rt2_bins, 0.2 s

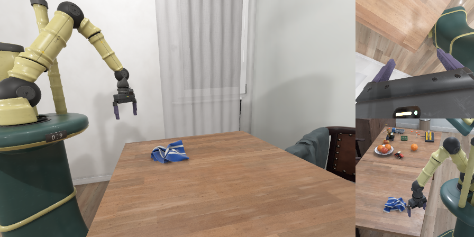R 92 412 187, 0 0 -100, 0 -100 0, 110. Camera 847 -145 339, -57 80 -21, 82 57 -5

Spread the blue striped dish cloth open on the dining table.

0 128 128 128 128 128 128 0
